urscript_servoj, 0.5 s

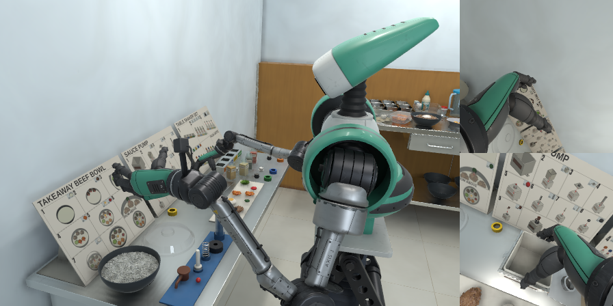R joints 24 36 6 67 53 -64 -11, 551 -448 108, 2 29 -96, 100 -10 0, 96, tips 15 -16 122, 21 105 124, 4 104 126, -13 104 122, -28 107 100. L joints 7 22 22 134 53 -62 94, 478 248 471, 56 -83 10, -81 -51 28, 96, tips 15 12 123, 21 -106 124, 4 -106 125, -13 -107 122, -28 -104 102. Torso joints 414. Base. Camera 83 987 797, 22 -91 -35, -97 -24 1
servoj([0.4165, 0.6263, 0.0981, 1.1692, 0.9299, -1.1177, -0.1844]) # right
rq_move(0) # right
set_thumb([0.015, -0.016, 0.122]) # right
set_index([0.021, 0.105, 0.124]) # right
set_middle([0.004, 0.104, 0.126]) # right
set_ring([-0.013, 0.104, 0.122]) # right
set_little([-0.028, 0.107, 0.100]) # right
servoj([0.1185, 0.3797, 0.3768, 2.3331, 0.9330, -1.0785, 1.6333]) # left
rq_move(0) # left
set_thumb([0.015, 0.012, 0.123]) # left
set_index([0.021, -0.106, 0.124]) # left
set_middle([0.004, -0.106, 0.125]) # left
set_ring([-0.013, -0.107, 0.122]) # left
set_little([-0.028, -0.104, 0.102]) # left
set_torso([0.414])
set_base([0.000, 0.000, 0.0000])

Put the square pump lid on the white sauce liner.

servoj([0.4068, 0.6627, 0.1251, 1.2455, 0.9041, -1.1669, -0.0815]) # right
set_thumb([0.012, -0.026, 0.115]) # right
set_index([0.021, 0.120, 0.116]) # right
set_middle([0.004, 0.118, 0.118]) # right
set_ring([-0.013, 0.117, 0.115]) # right
set_little([-0.029, 0.120, 0.090]) # right
servoj([0.1178, 0.3794, 0.3776, 2.3345, 0.9331, -1.0789, 1.6336]) # left
